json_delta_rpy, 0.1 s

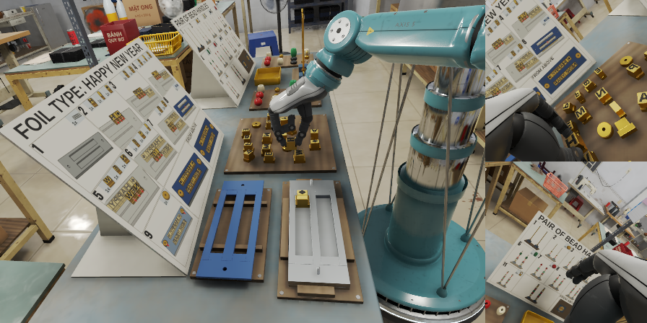R 464 -89 320, 0 0 -100, 100 0 0, 96, tips 15 -12 123, 21 106 124, 4 106 125. L 325 298 50, 0 0 -100, -95 -31 0, 5, tips 15 -32 124, 16 -61 125, 7 -44 64. Base. Camera 170 822 379, 38 -73 -56, -92 -38 -13

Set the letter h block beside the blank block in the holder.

{"left": {"position": {"x": -2.5, "y": 5.2, "z": 0.0}, "rotation": {"roll": -0.1, "pitch": -0.1, "yaw": -0.5}, "grip": 0.00}}
